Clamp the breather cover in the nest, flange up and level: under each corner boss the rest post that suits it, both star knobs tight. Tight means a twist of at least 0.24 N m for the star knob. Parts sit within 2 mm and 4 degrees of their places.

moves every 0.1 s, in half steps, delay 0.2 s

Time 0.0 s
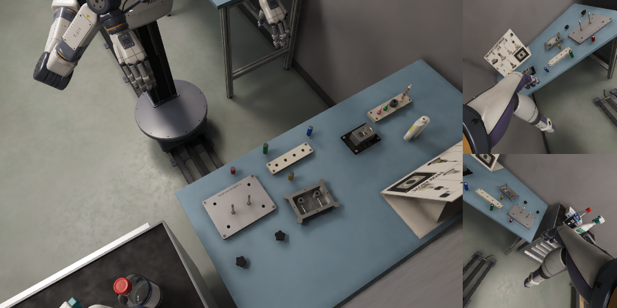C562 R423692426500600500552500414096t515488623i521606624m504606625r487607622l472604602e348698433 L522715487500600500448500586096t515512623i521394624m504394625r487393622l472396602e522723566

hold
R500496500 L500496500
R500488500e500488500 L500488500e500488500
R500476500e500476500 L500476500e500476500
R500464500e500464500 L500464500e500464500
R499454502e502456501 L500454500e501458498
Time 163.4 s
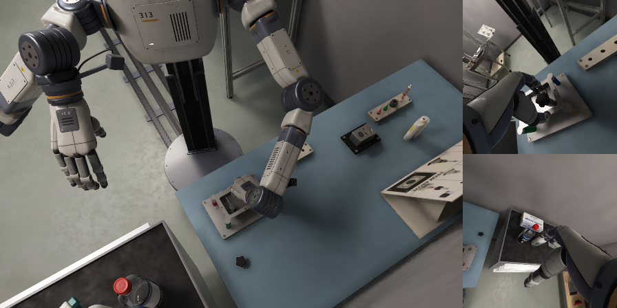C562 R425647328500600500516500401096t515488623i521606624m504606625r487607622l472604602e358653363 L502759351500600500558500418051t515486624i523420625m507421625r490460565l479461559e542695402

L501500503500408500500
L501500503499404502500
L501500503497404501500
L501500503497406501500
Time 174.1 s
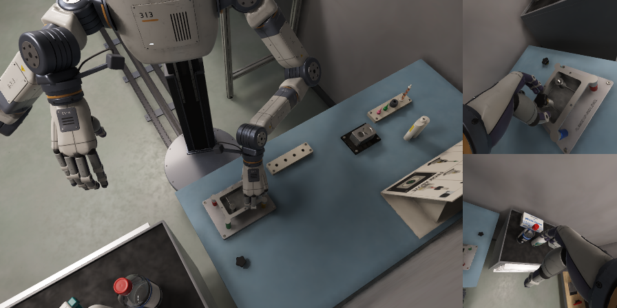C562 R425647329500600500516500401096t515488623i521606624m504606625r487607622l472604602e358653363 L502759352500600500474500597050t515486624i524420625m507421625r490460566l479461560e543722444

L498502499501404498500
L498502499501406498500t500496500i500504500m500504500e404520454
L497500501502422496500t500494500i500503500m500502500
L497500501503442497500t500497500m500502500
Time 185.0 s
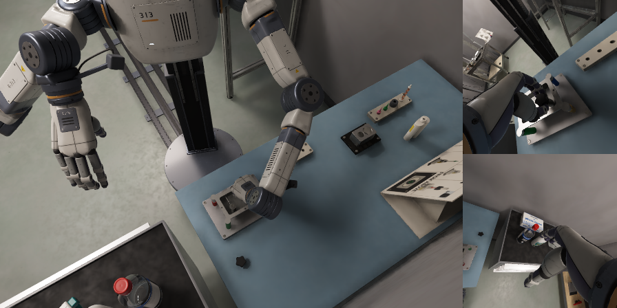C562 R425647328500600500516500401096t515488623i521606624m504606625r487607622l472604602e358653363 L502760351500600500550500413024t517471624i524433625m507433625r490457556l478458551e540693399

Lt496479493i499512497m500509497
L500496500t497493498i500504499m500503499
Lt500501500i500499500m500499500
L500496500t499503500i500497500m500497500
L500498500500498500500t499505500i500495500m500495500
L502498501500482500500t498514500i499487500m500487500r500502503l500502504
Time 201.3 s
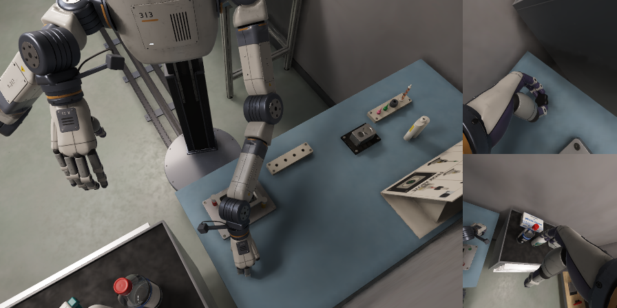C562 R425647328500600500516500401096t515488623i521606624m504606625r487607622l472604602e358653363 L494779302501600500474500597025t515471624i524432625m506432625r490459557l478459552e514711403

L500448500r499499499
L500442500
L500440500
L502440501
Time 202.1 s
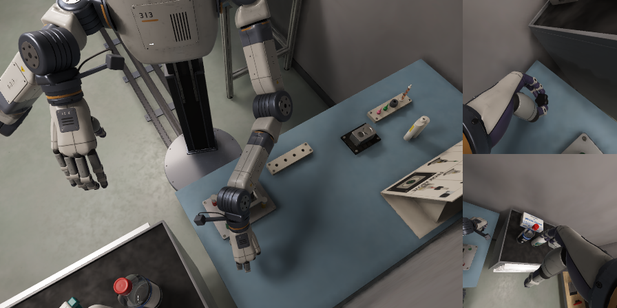C562 R425647328500600500516500401096t515488623i521606624m504606625r487607622l472604602e358653363 L494757302501600500474501596025t515471624i524432625m506432625r490457556l478458551e521709403

L493490543500476500500e504516520
L492496547500474500500
L491498549502474501500
L491500549502472501500
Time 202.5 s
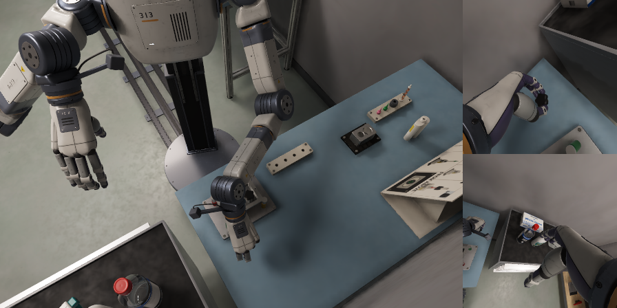C562 R425647328500600500516500401096t515488623i521606624m504606625r487607622l472604602e358653363 L493752310501600499459501591025t515471624i524432625m506432625r490457556l478458551e522712407

L493500549500472500500
L491500549500474500500
L492498547500474500500
L492500547501474498500
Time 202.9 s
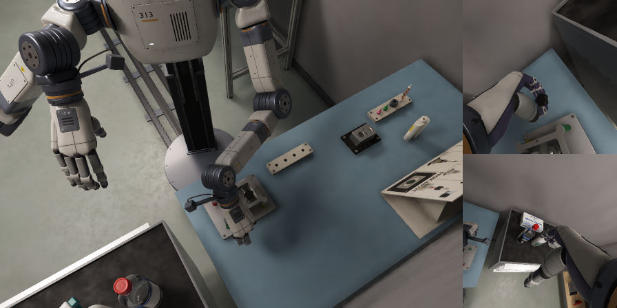C562 R425647328500600500516500401096t515488623i521606624m504606625r487607622l472604602e358653363 L492752320500600499442501581025t515471624i524432625m506432625r490457556l478458551e520717412

L494500548503472499500
L492498547502472501500e489514515
L491498549500472500500
L491500549501474498500
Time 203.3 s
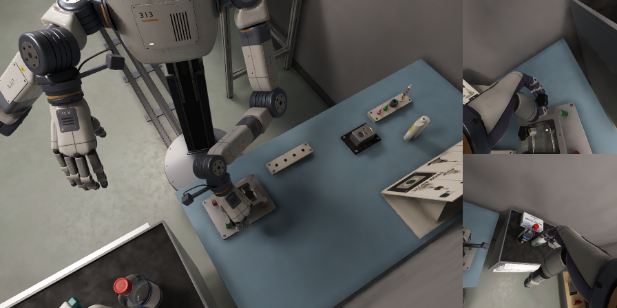C562 R425647328500600500516500401096t515488623i521606624m504606625r487607622l472604602e358653363 L490752330500600500427501568025t515471624i524432625m506432625r490457556l478458551e517721416

L492502547503474499500
L493506539502478501500
L495514531500484500500
L499518517500490500500
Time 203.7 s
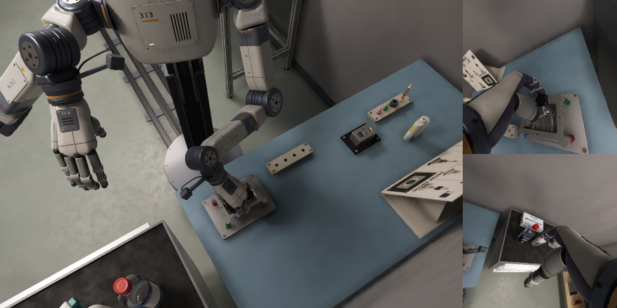C562 R425647328500600500516500401096t515488623i521606624m504606625r487607622l472604602e358653363 L488751340501600500415501553025t515471624i524432625m506432625r490457556l478458551e514724420

L499518506
L500510500
hold
hold
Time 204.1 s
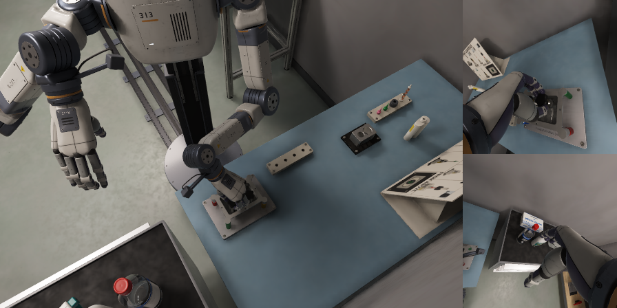C562 R425647328500600500516500401096t515488623i521606624m504606625r487607622l472604602e358653363 L488755343500600500412500548024t515471624i524432625m506432625r490457556l478458551e513725422

L500502500
hold
L502504501
L500504500
L500506500t503481494i498511497m500510496
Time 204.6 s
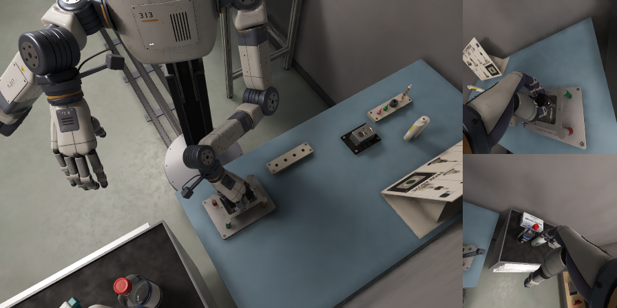C562 R425647328500600500516500401096t515488623i521606624m504606625r487607622l472604602e358653363 L488755343500600500412500548024t515471624i524432625m506432625r490457556l478458551e513725422

L500506500
hold
L500504500
hold
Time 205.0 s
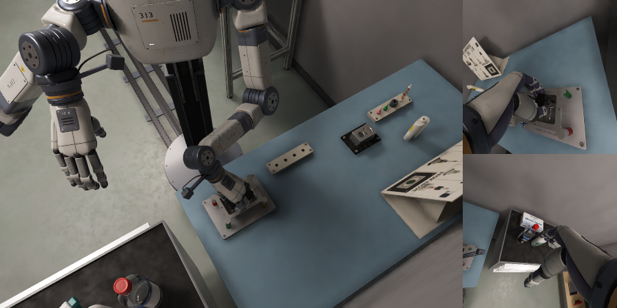C562 R425647328500600500516500401096t515488623i521606624m504606625r487607622l472604602e358653363 L488757343500600500412500548025t516471624i523432625m506432625r490457556l478458551e513725422

L500502500
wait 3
L500502500
hold
L500504500
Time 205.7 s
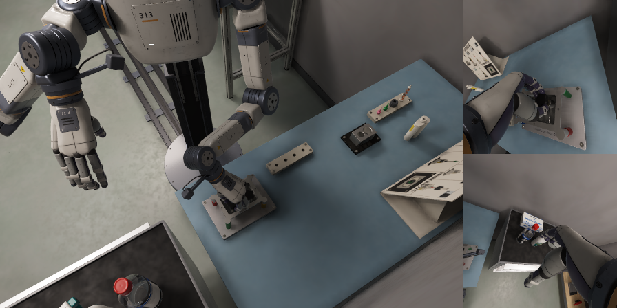C562 R425647328500600500516500401096t515488623i521606624m504606625r487607622l472604602e358653363 L488757343500600500412500548025t516471624i523432625m506432624r490457556l478458551e513726423

L500502500500502500500t500480494i499510497m500509497
L500502500500514500500
L500502500500530500500
L500502500500548500500e554494516
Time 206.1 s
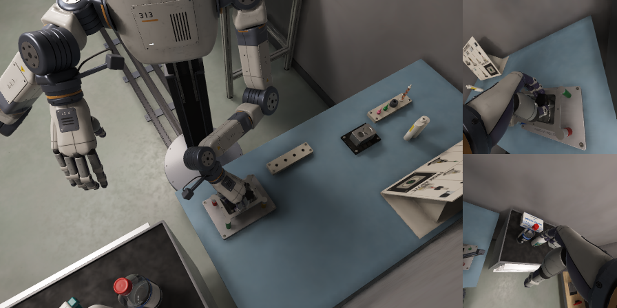C562 R425647329500600500516500401096t515488623i521606624m504606625r487607622l472604602e358653363 L488758343500600500413500549024t516471624i524432625m506432624r490457556l478458551e514726423

L502502501500560500500
L502502501500568500500
L503502499500570500500
L503502499500570500500
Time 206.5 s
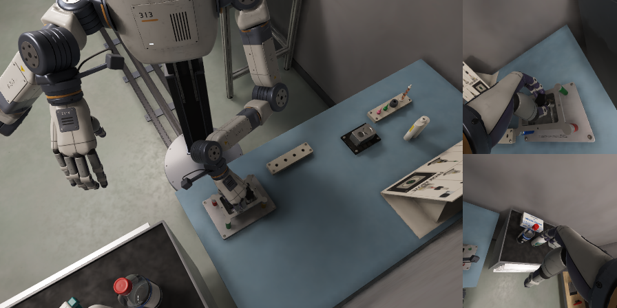C562 R425647329500600500516500401096t515488623i521606624m504606625r487607622l472604602e358653363 L488758343501600500436501577024t515471624i524433625m506432624r490457556l478458551e526724427

L503502499502568501500e574470512
L503502499502568501500
L501502498499570502500
L501502498499570502500
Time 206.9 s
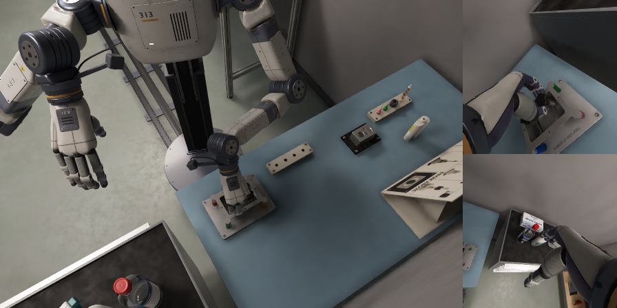C562 R425647329500600500516500401096t515488623i521606624m504606625r487607622l472604602e358653363 L488758344501600500481500598024t515472624i524433625m506432624r490457556l478458551e541718429

L501502498500568500500
L501502498502568501500
L501502498501570503500
L501502498501570503500
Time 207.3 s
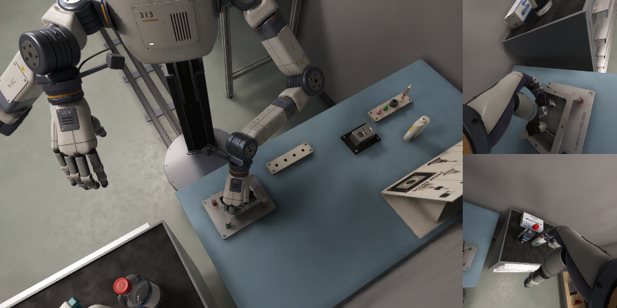C562 R425647329500600500516500401096t515488623i521606624m504606625r487607622l472604602e358653363 L488758344501600500531500595024t515472624i524433625m506432624r490457556l478458551e551710428

L501502498500568500500
L501502498500568500500
L501502498500570500500
L499502497502570501500
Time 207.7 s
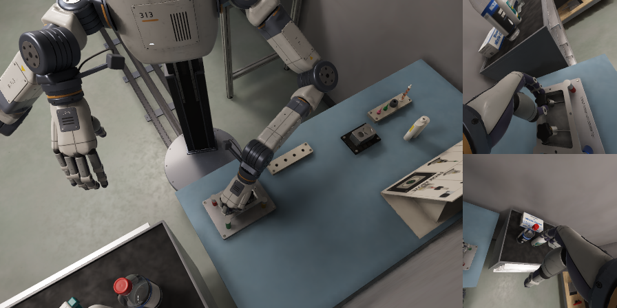C562 R426647329500600500516500401096t515488623i521606624m504606625r487607622l472604602e358653363 L489758344501600499573500568024t515472624i524433625m506432624r490457556l478458551e556701423

L499502497502570501500
L499502497502568501500
L499504497500568500500
L499504497500570500500
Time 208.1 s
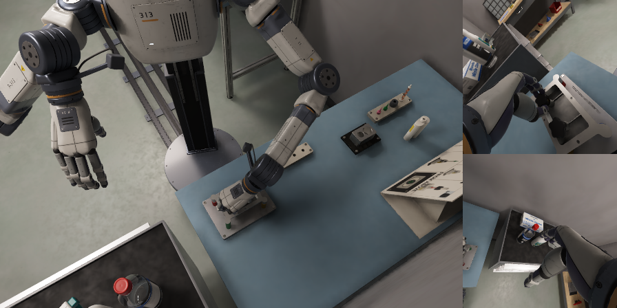C562 R425647329500600500516500401096t515488623i521606624m504606625r487607622l472604602e358653363 L489758343500600499597500525024t515472624i524433625m506433624r490457556l478458551e553698414

L498502499501570498500
L498504499503570499500
L498504499503570499500
L498502499501570498500
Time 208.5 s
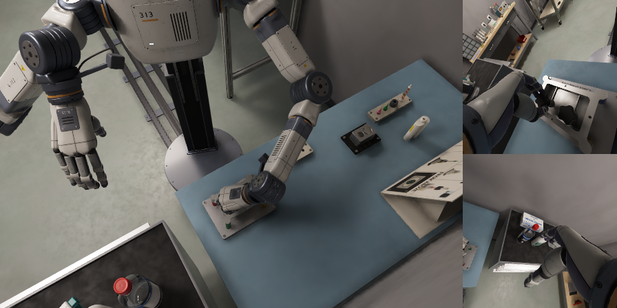C562 R425647329500600500516500401096t515488623i521606624m504606625r487607622l472604602e358653363 L489758343500600499597500476024t515472624i524433625m506433624r490457556l478458551e544696404

L498502499501570498500
L498504499501570498500e441474451
L498504499501568498500
L498502499501556498500
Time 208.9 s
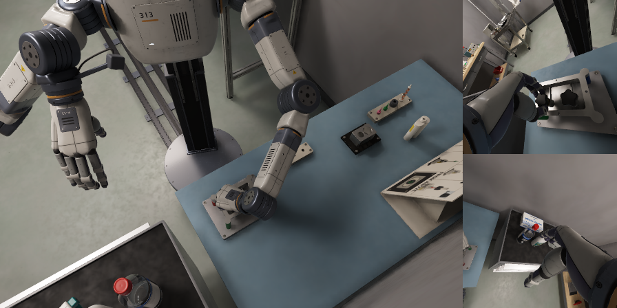C562 R425647329500600500516500401096t515488623i521606624m504606625r487607622l472604602e358653363 L489758343499600499573500432024t515472624i524433625m506433624r490457556l478458551e533692395

L498502499502542496500
L498502499502524496500
L498502499501508498500
hold
